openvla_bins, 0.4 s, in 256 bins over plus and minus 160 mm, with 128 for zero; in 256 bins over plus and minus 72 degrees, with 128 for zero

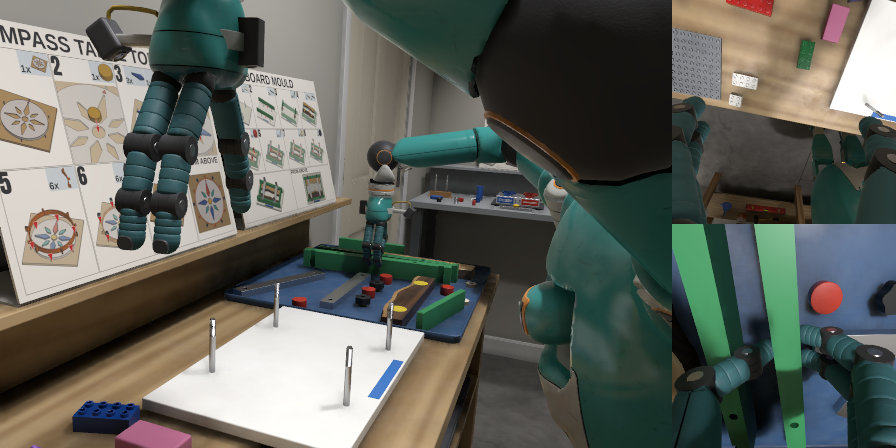R 93 80 1256, -5 98 18, -33 16 -93, 16, tips 0 -14 142, 12 18 145, -12 19 145. L -97 -11 398, -5 98 19, 20 -18 96, 126, tips 0 75 145, 12 -74 147, -12 -74 147. Base. Camera 1218, 5 -98 -19

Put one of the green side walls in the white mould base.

148 96 106 129 125 128 1 128 128 128 128 128 128 128 128 128 128 128 128 128 128 128 255 128 128 128 128 128 128 128 128 128 128 128 128
